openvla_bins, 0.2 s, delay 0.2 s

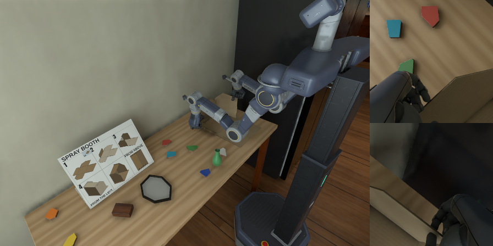R 361 -161 1531, -16 86 48, 61 -30 73, 0, tips 18 37 104, 20 52 101, 6 46 61, -10 43 57, -22 42 52. L 96 3 1363, 54 28 80, 55 -83 -8, 20, tips 16 -19 106, 18 -66 104, 6 -43 74, -10 -40 66, -22 -39 59. Base. Camera 946, -7 -80 -59

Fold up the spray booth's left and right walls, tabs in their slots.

128 128 128 128 128 128 0 128 128 128 128 128 128 128 128 128 128 128 128 128 128 128 138 111 130 139 135 116 61 128 128 128 127 126 129 128 128 128 128 128 128 128 128 128 128 128 128
